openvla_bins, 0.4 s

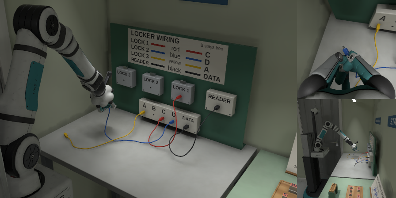R -187 23 1529, 13 38 92, 27 87 -40, 15, tips 0 20 121, -21 6 83, 11 7 142, -11 8 142, 11 14 100. Base. Camera 788, 1 -91 -41

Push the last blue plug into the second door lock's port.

140 124 123 126 145 132 1 128 128 128 128 128 128 128 128 128 128 128 128 128 128 128 128 128 128
